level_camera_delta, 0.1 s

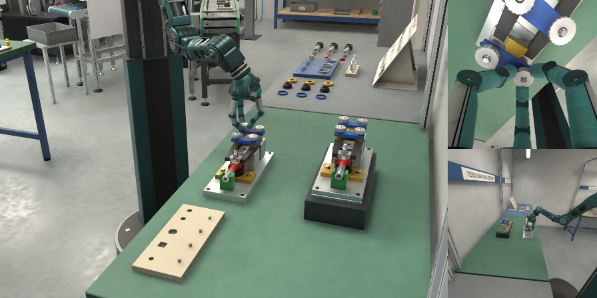R 53 571 1380, -2 100 1, -96 -2 28, 20, tips 0 -17 151, 17 10 151, -16 10 151. Base. Camera 699, -1 43 90, 100 2 0

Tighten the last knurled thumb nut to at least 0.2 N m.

R499500500498547499485t500513493i482490490m518490490 B500500500
